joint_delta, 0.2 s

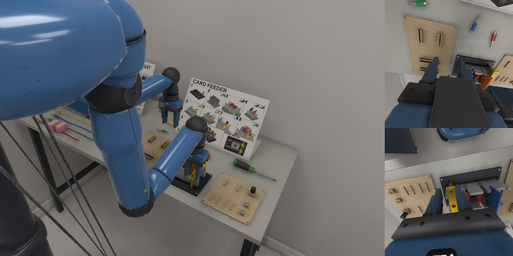R joints 2 -1 111 0 -110 -3, 425 -229 105, 0 0 -100, 0 100 0, 33. L joints -24 36 70 0 -106 24, 592 -10 172, 0 0 -100, 0 -100 0, 50. Torso joints 802. Base. Camera -264 -582 855, 73 39 -57, 50 -86 5

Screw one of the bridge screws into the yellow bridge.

R544509502501489431489 L500501499500501500500 B500500500
